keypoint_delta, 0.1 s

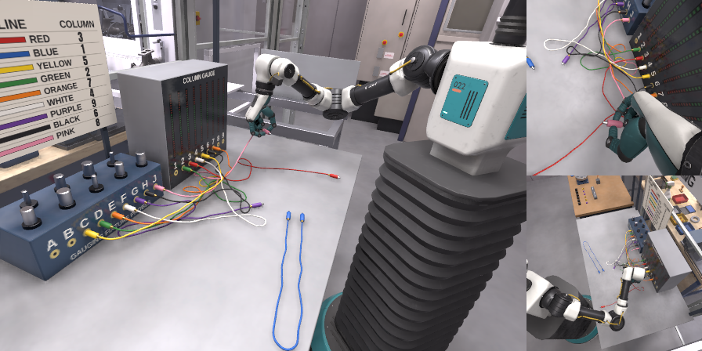R 41 371 970, 48 87 6, -83 48 -30, 3, tips 17 34 106, 19 58 108, 7 45 62, -10 42 56, -22 42 51. Base. Camera 515, 4 48 87, 100 -8 0

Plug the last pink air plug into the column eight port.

R490493514492506484497501492t501505498i501496498m500500500r500500500l501499501 B500500500
